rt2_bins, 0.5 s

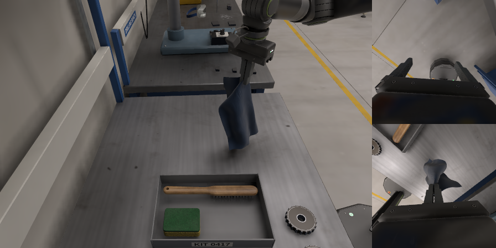R 460 -597 1170, 1 -7 -100, 8 -99 7, 2. L 641 234 995, 0 0 -100, 0 -100 0, 110. Camera 1010 -242 1547, -50 -57 -65, -72 69 -5

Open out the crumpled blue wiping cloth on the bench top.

0 130 97 126 108 124 194 254 128 128 128 128 128 128 0
